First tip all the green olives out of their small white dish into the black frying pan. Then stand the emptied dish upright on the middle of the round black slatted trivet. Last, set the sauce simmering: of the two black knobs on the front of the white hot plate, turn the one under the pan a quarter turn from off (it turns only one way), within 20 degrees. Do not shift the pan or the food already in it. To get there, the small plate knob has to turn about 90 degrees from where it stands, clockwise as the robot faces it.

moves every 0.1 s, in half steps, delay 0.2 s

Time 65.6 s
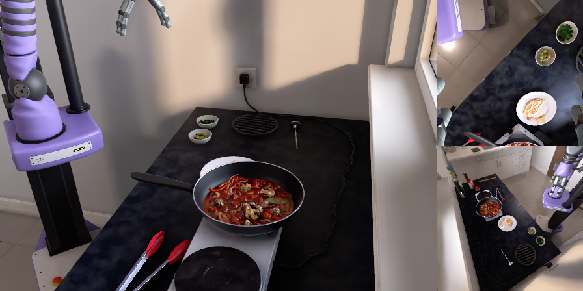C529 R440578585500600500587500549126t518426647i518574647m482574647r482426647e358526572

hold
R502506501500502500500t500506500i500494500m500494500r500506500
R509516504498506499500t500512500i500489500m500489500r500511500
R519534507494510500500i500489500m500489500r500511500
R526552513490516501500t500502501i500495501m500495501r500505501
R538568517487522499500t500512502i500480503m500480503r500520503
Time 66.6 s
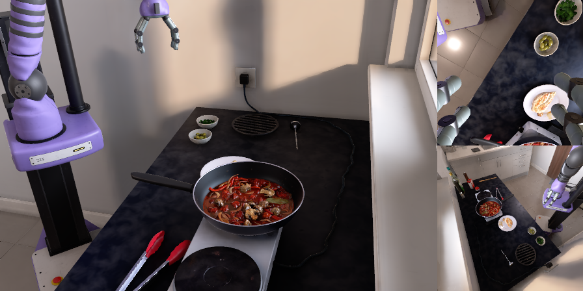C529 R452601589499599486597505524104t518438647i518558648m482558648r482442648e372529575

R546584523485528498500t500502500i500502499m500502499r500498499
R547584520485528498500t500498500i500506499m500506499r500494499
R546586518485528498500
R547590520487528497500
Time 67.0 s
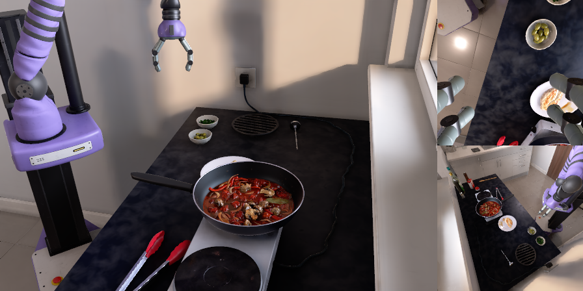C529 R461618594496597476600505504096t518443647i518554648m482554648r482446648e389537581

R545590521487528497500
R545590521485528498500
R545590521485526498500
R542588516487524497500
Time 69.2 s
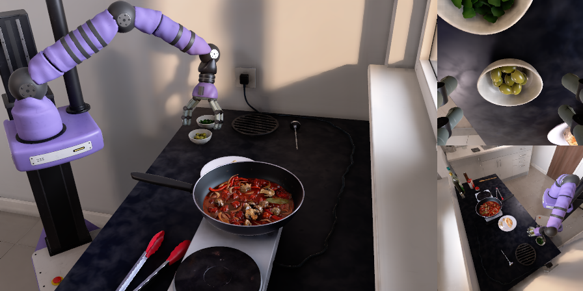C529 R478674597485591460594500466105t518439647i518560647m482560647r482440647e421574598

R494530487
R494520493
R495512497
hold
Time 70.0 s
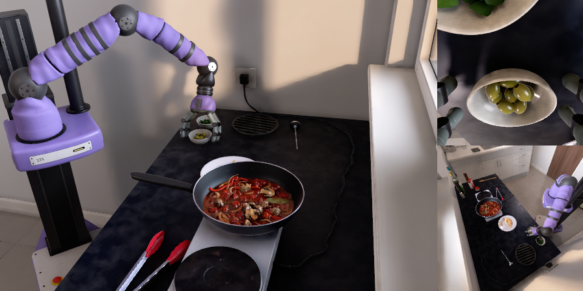C529 R476681594486591460594500466105t518439647i518561647m482560647r482440647e422575597

R503500495
Rt500507500i500495500m500495500r500505500
Rt500512500i500489500m500489500r500511500
Rt500512500i500488500m500488500r500512500
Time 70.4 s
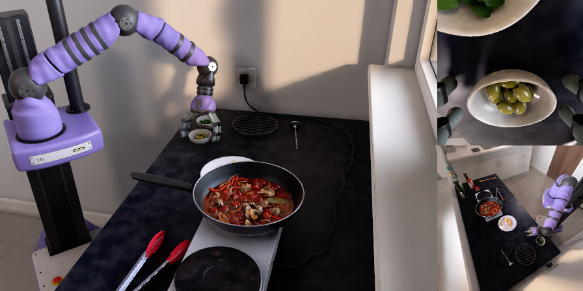C529 R477681594485591460594500466104t518440647i518560647m482560647r482440647e422576597

Ri500488500m500488500r500512500
Rt500504499i500487500m500488500r500512500
R498500501t500503499i500487500m500488500r500512500
R498498501t500505500i500487500m500488500r500512500
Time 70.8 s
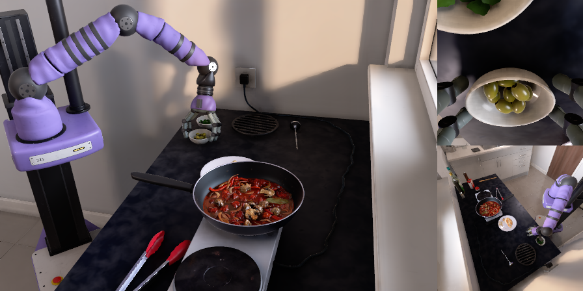C529 R477681594486591460594500466078t518453647i518546646m482544647r482456647e422576597

R500492500t500507500i500501500m500501500r500499500
R499482498t500499501i500497500m500497500r500504500
R501470496t500502500i500491500m500492499r500511499
R502460491t500505500i500483499m500483498r500516498
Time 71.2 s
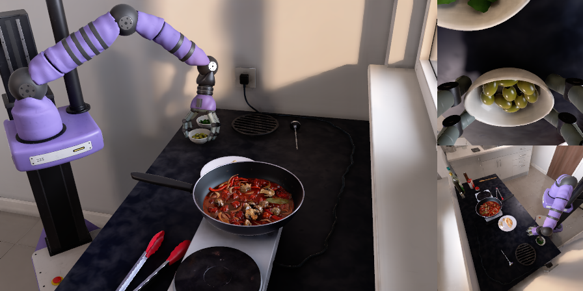C529 R477680593485591460594500466075t518455647i518546647m482543647r482456647e422574596

R502448485t500507499m500485498
R504444478m500487498r500516498
R505448474i500488498
R506460476
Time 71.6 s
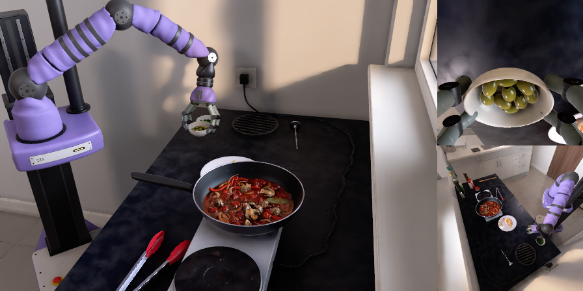C529 R478669590486591460594500466072t519454647i518542647m482540646r482457647e419568594

R506472484
R504484491i500488499m500488499
hold
hold
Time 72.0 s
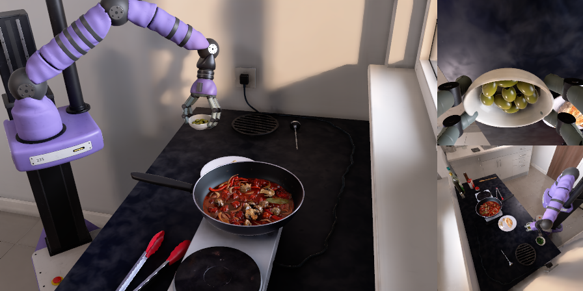C529 R479663586485591460594500466072t519454646i518542646m482540646r482457647e418566591

hold
R504494491500504500500
R511484478500506500500
R518474458500512500500
R521466440500518500500
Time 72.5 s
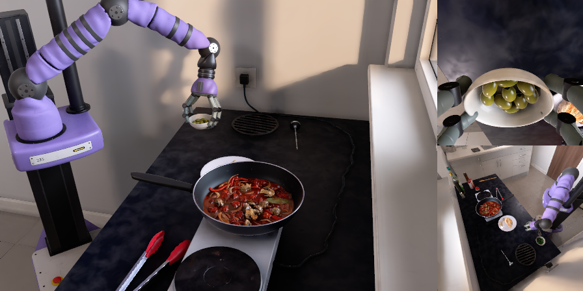C529 R480661584484591461593500463072t519455646i518542646m482540646r482457647e419566590

R527456424500522500500
R531452415500524500500
R527458410499526498500
R520466407501530498500
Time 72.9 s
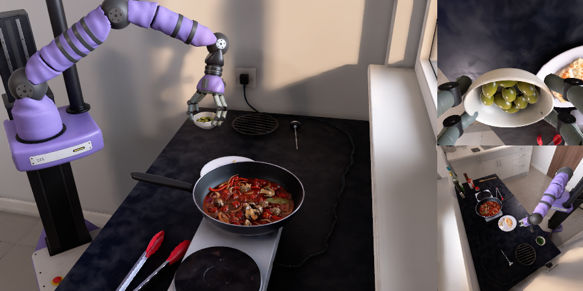C529 R486652568478591464586500449072t519455646i518542646m482540646r482457647e421568581

R514468407501532498500
R510474406501534496500
R507478405500536494500
R505482405502536493500
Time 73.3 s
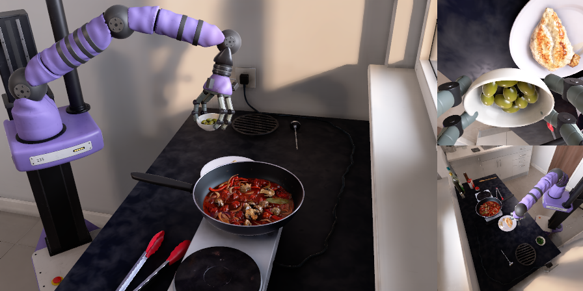C529 R489645547473592471571499429072t519455646i518542646m482540646r482457647e425572570

R510486406503532489500
R516492406503526482500
R524494406503522474500
R531498409502518470500
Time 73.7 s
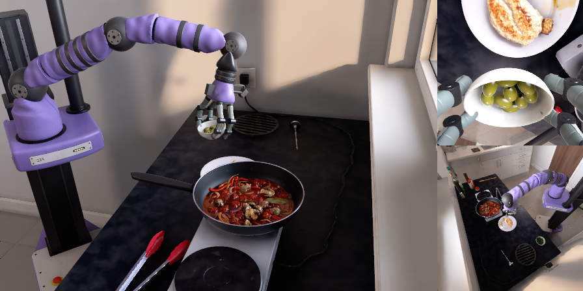C529 R492642526475595480551495414072t519455646i518542646m482540646r482457646e427578556

R532498412502516468500
R535500416503514466500
R540504421503510464500
R544512426502506462500
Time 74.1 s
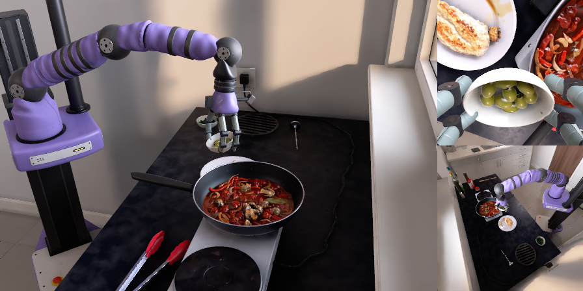C529 R501643504499599485535486407072t519455646i518542646m482540646r482457646e424579544

R547518431500504463500
R550522434500502463500
R555526443500500461500
R555524450500498461500
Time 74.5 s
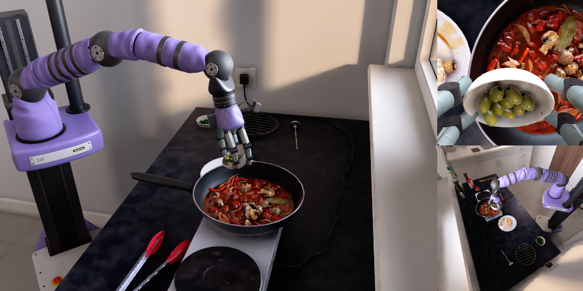C529 R513647489526595486527479406072t519455646i518542646m482540646r482457646e422582535

R550524462500498463500
R542522470499500465500
R528514480500500471500
R516508489501498475500
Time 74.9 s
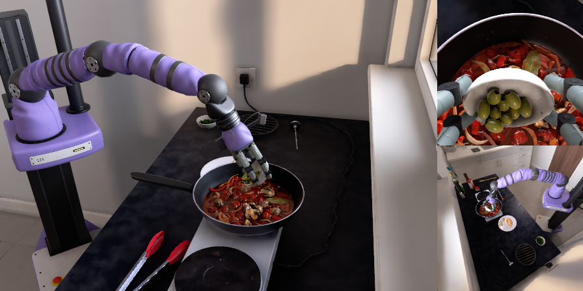C529 R523652481548587486522473406072t519455646i518542646m482540646r482457646e420585528

R507504494500498477500
R499500498499500480500
R494498502500500484500
R492498502500500485500
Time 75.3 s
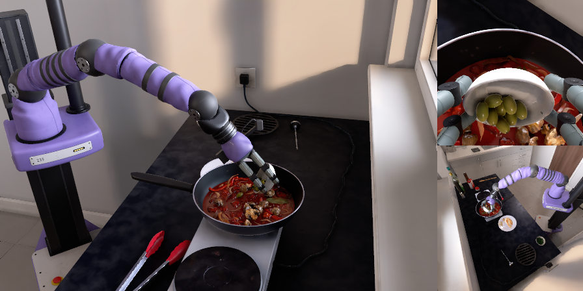C529 R525653478562577486517469406071t519455646i518542646m482540646r482457646e415581523

R492498500500500485500
R491498498500500485500
R490498501501500487500
R490498503501498487500
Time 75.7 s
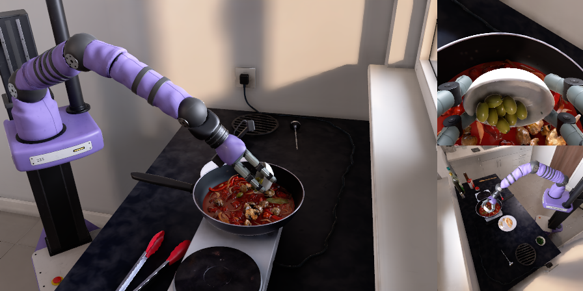C529 R523652478571569486513468406071t519455646i518542646m482540646r482457646e410577519

R492498502501498487500
R492498500501500487500
R492498502500500485500
R490496501500500485500
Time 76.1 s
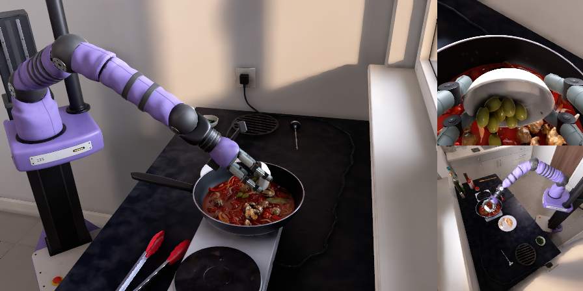C529 R522652479578561486510467406071t519455646i518542646m482540646r482457646e404576512

R489494499502500483500
R490492503501500481500
R490490501500500477500
R490486501499498473500
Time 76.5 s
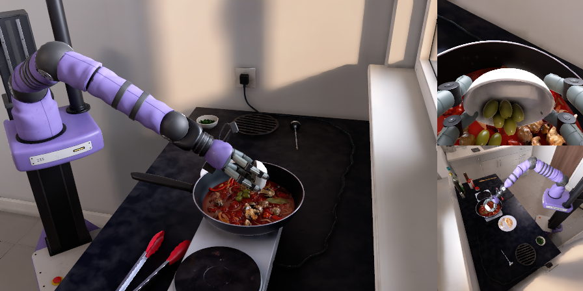C529 R520651479584552486506466406071t519455646i518542646m482540646r482457646e395579503

R489486499501498475500
R491486498501500479500
R494490500500500484500
R496496501501500489500
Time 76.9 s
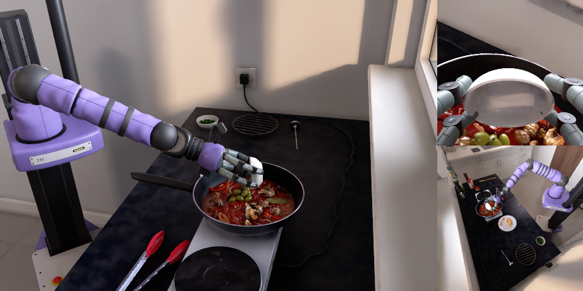C529 R518647479592536486500466406071t519455646i518542646m482540646r482457646e385590491

hold
hold
hold
hold
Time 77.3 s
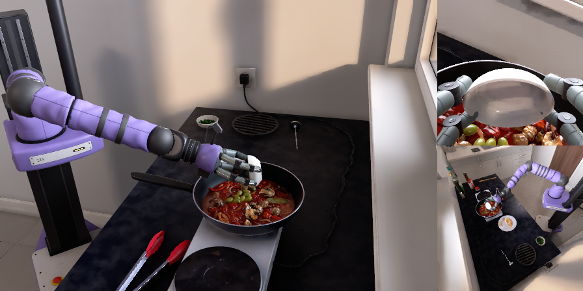C529 R518647479594532486498466406071t519455646i518542646m482540646r482457646e382594489

R501494504499498502500
R504486507498494507500
R509476512500492515500
R513466517499488521500
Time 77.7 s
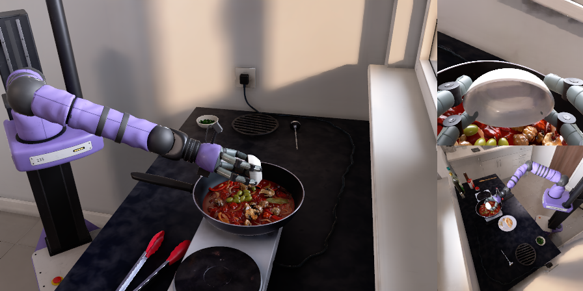C529 R518646480593534488501465406071t519455646i518542646m482540646r482457646e383592490

R513460525497484528500
R510460528496482530500
R503466532497480528500
R492478533497476526500
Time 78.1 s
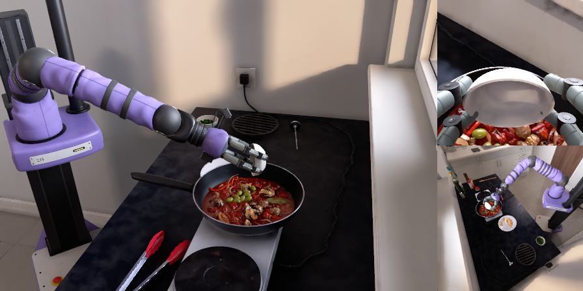C529 R521638486584554500521466409071t519455646i518542646m482540646r482457646e392575502

R483486536496474524500
R478492539496472524500
R478494539496472522500
R478498539498472521500
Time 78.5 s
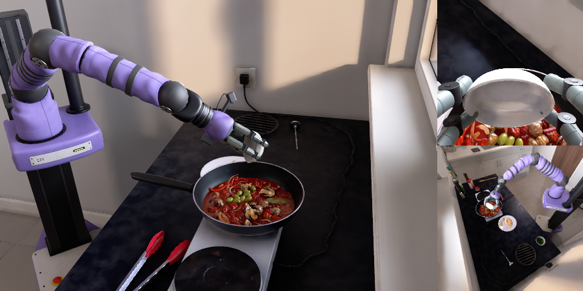C529 R517635493574567512542469415071t519455646i518542646m482540646r482457646e395570509

R478498541498472521500i501488499m501488499r501515499
R479498543498470521500
R478498541496470522500
R480500541496472524500
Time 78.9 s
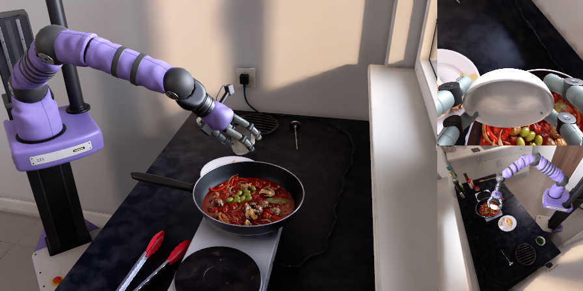C529 R511635504555579526567477430071t519455646i518542646m482540646r482457647e398570512

R481500543498472523500
R481500543498472521500t499506500i501488499m501488499r501516499
R480498541496472522500
R481498543496470522500i501488499m501488499r501515499
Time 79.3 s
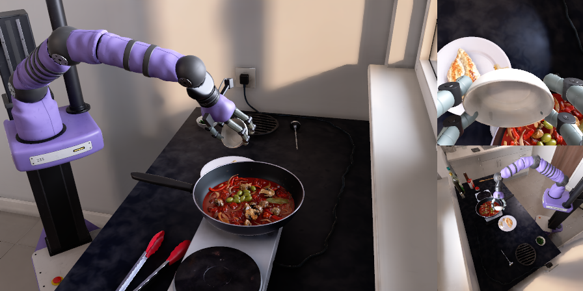C529 R507636512537587533582486445071t519455646i518542646m482540646r482457647e405572517

R486502547495470518500
R491504552491472513500
R500508560486472508500
R510512566483472505500
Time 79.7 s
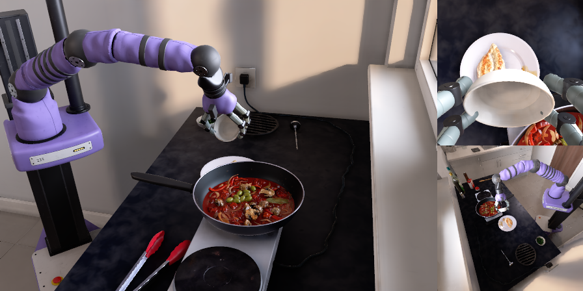C529 R503636524515593533595496468071t518455646i518542646m482540646r482457647e412575524

R515514571482470501500
R518514572479470498500
R520514571479472498500
R521512571481472497500
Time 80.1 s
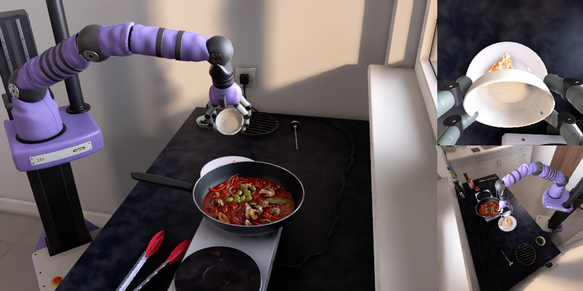C529 R505640538509597523599494488071t518455646i518542646m482540646r482457647e418574534

R520514571481470497500
R518514572478470496500
R518514572478470496500
R518514572481470497500
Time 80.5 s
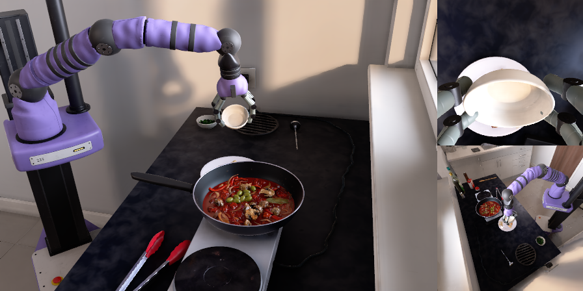C529 R510644555508599507598491515071t518455646i518542646m482540646r482457647e422574546

R518516572481472497500
R518516572479472498500
R518516572479470498500
R518518572481470497500
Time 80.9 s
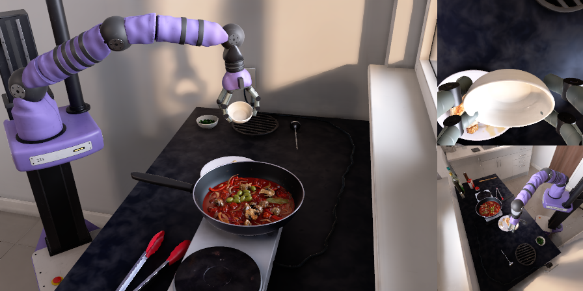C529 R514647569509599495593493536071t518455646i518541646m482540646r482457647e427576560

R518516572480470495500
R517518570482470495500
R517522568484470494500
R518526568485470492500
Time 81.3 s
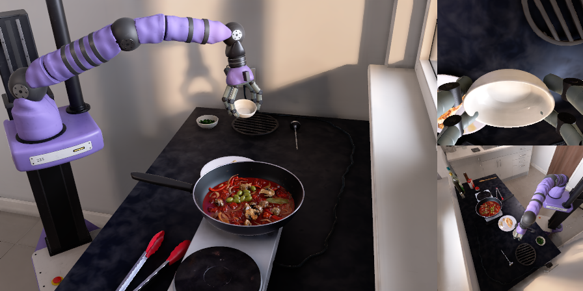C529 R518651585515597483582498557071t518455646i518541646m482540646r482457647e429581573

R520534567489468491500
R522538565491466490500
R522542565491466490500
R520540565491468488500
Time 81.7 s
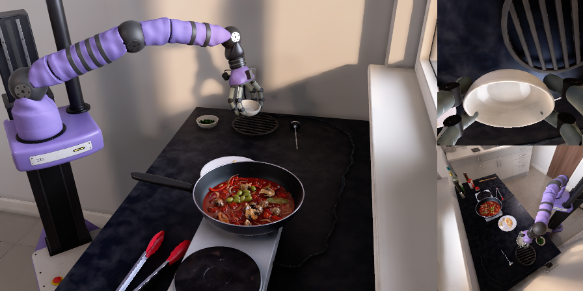C529 R523659599526594479565499576070t518455646i518541646m482540646r482457647e430586583

R519544561493472489500
R515544554496478493500
R509544539496486495500
R505540526497492497500
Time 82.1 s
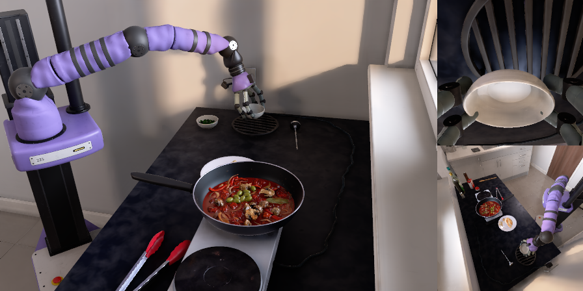C529 R527668613536591481547500588070t518455646i518541646m482540646r482457647e431593591

R504534514499496498500
R502528506
R501514502
R499506502
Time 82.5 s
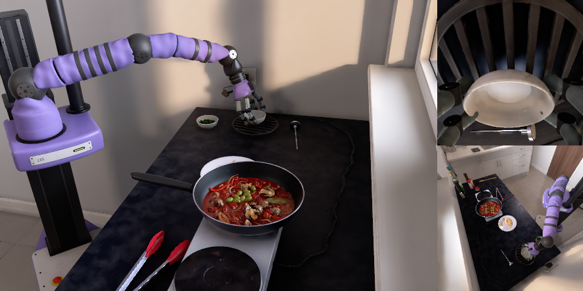C529 R528677617539590481544500590070t518455646i518541646m482540646r482457647e432599594

hold
hold
R498502501t500503500i500495500m500494500r500508500
R498498501t500501500i500500501m500500501r500501500
R496492501t500499500i500501500m500501500r500499500
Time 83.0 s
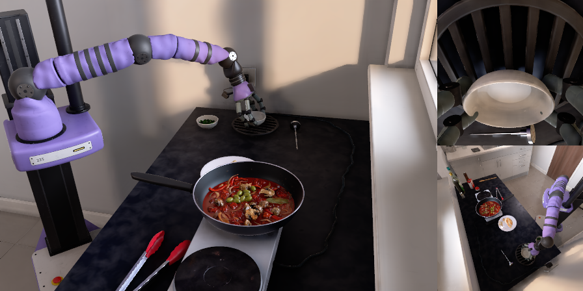C529 R528677617539590481544500590070t518455646i518541646m482540647r482457647e432599594

R493484504t500498500i500501500m500501500r500498500
R486470502502500499500t500497500i500501499m500502499r500498500
R479460498505502496500t500497500i500502500m500503500r500497500
R475454484511508493500t500492500i500511500m500511500r500491500
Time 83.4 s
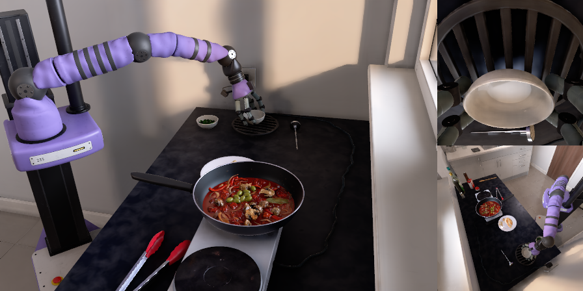C529 R526674618539590482544499590075t518453646i518543646m482542647r482455647e431594593

R471454471516510491500t500491500i500515500m500513500r500488499
R469462455522512490500t500494500r500491500
R468470444528516488500t500498500i500505500r500496500
R468474442529518486500i500499500
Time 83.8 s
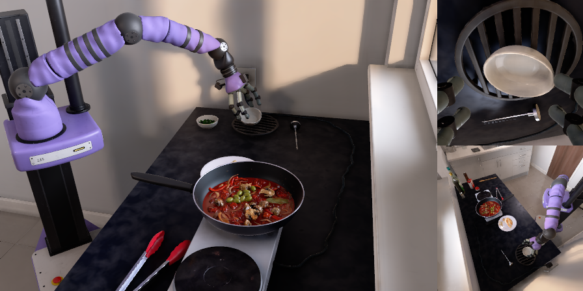C529 R521664612544589489550485586096t518444646i518556647m482553647r482444647e425575583

R470476442529516486500i500498500r500501500e461436442
R469478440527516486500e461444448
R467478441527516486500
R466476445529516486500
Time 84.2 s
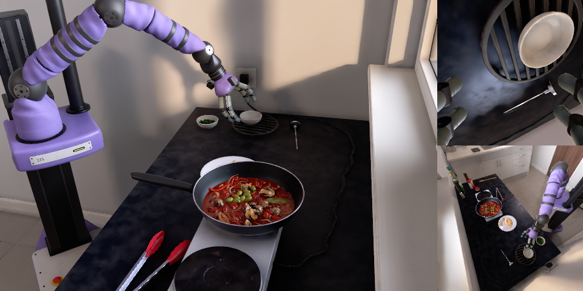C529 R514659598554584502557461572096t518444647i518556646m482555647r482444647e417560571

R466476443529518486500
R467478441529518486500
R468478444527516486500
R468478444527516484500
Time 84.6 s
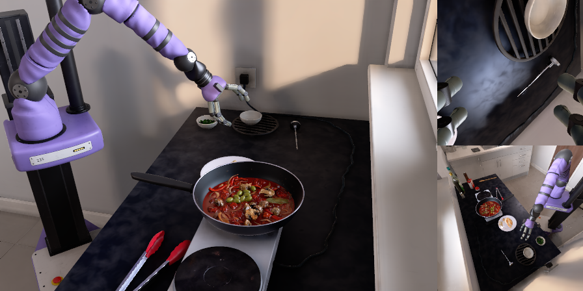C529 R506653584565574514560438551096t518444647i518556646m482555647r482444647e407549568

R468478444529518484500
R469482446527518486500
R470490444525520487500
R471500446523522487500
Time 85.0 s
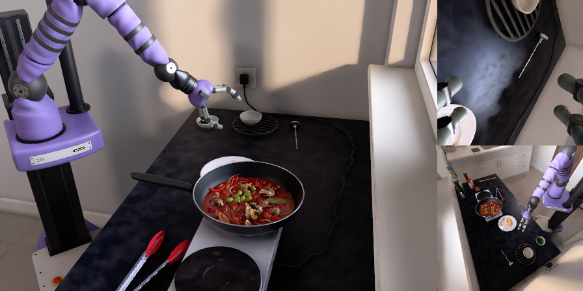C529 R500648574574564518558424530096t518444647i518556646m482555647r482444647e401544566

R469508448523524487500
R471512448523526487500
R472512452522526488500
R473510454522526488500
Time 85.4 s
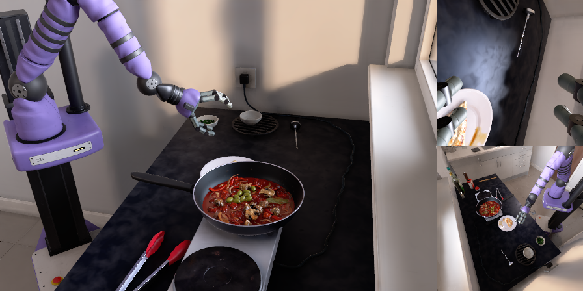C529 R493649560584552514552415501096t518444647i518556646m482555647r482444647e400544562

R472510452522526488500
R472512450522526488500
R472510452522526488500e514514482
R472508452522526490500e512514482
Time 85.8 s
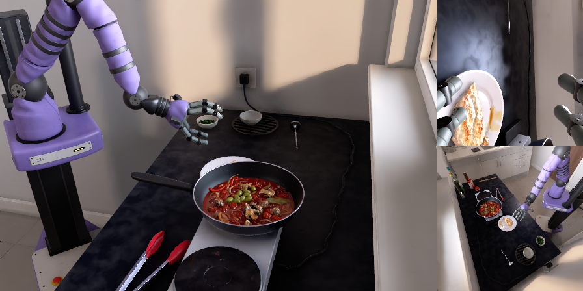C529 R487652549591542504542412477096t518444647i518556646m482555647r482444647e403547557

R473510454522526490500
R472510452523526487500
R471510454523526487500
R473510454522526488500
